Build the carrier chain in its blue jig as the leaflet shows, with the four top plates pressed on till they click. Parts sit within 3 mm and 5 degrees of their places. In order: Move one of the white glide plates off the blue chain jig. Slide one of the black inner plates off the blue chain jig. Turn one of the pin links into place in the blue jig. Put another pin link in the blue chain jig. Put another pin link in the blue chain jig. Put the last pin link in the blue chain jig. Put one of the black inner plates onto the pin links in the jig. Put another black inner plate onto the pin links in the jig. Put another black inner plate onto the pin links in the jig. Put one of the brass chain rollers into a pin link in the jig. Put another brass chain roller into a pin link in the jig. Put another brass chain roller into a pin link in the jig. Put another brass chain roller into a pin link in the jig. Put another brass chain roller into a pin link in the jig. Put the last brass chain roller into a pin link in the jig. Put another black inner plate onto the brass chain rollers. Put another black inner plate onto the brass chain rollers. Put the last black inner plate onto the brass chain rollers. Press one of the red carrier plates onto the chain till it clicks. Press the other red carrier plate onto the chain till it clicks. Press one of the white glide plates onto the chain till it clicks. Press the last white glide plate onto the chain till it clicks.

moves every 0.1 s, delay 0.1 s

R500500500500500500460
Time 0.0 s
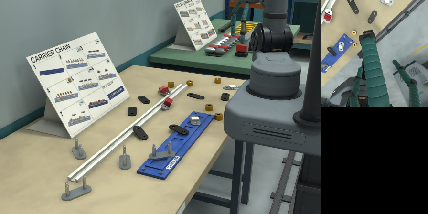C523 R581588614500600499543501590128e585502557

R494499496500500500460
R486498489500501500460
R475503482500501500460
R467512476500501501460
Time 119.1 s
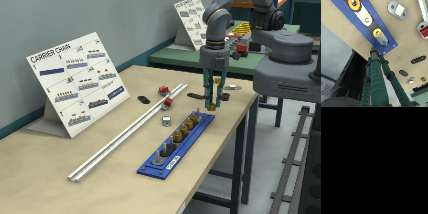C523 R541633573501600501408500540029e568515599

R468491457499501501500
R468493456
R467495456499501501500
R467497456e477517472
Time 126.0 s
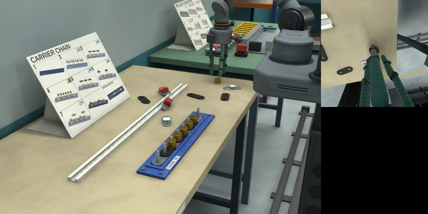C523 R570645692500600499491501600046e593523668

hold
hold
hold
R499506499500501501500
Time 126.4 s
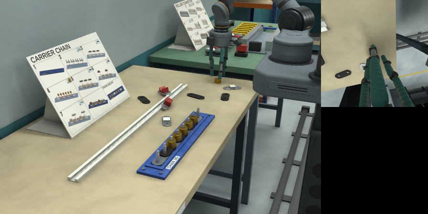C523 R570646693500600500491500600046e592524668

R499513497
R500514498
R500511499
R500506500
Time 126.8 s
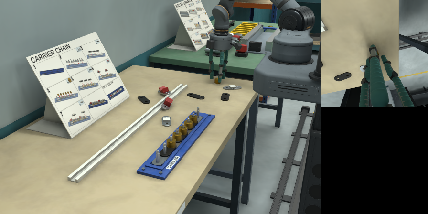C523 R569650692499600500492500600046e591527670

hold
hold
R500499500500500500460
R500500500500500500460
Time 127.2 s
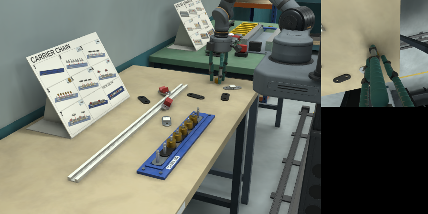C523 R570651692499600500492500600046e591527670

R500500500500500500460
R500500500500500500460
hold
hold
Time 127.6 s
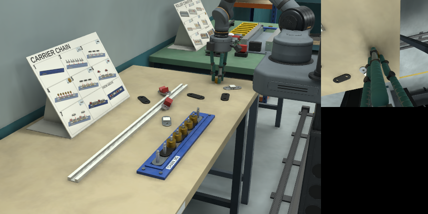C523 R570651692499600500492500600029e591527670

hold
hold
R499498499
R497489495
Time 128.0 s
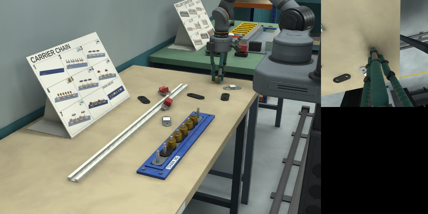C523 R569651692499600500492500600029e591527670

R495479487
R490476472
R485479458
R482484451
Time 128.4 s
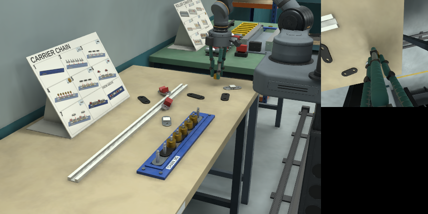C523 R565642681499600501492499600029e590519660

R481488450
R481490449
R482491449
R482492449
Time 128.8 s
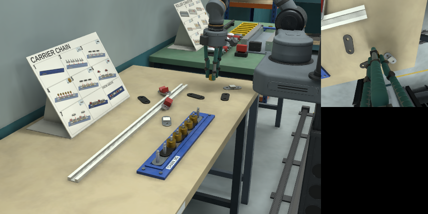C523 R556637657499600501492499600029e586514647

R481493448e491498473
R481494448
R481494448
R481495448
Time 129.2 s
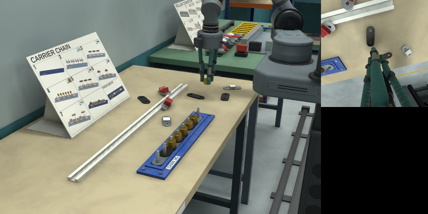C523 R549634638500600501492499600029e582512635

R481496448
R481496448
R481496448
R481496448
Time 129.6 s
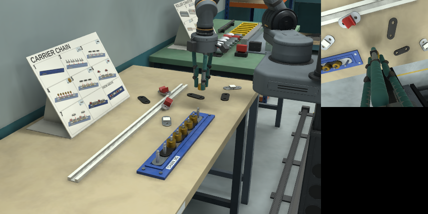C523 R539632613500600501492499600029e575513623

R482497449
R482497449
R482497449
R481497449
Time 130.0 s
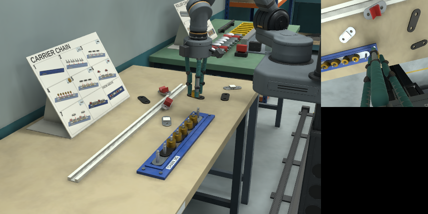C523 R530631591500600501492499600029e567515612

R481498449e484513472
R481499449
R482499449
R481499449
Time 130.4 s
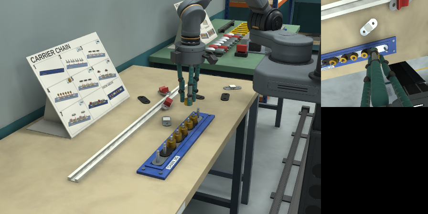C523 R522631569500600501492499600029e559520599

R481500449
R482500450499499500500
R482500450
R481501450499500501500
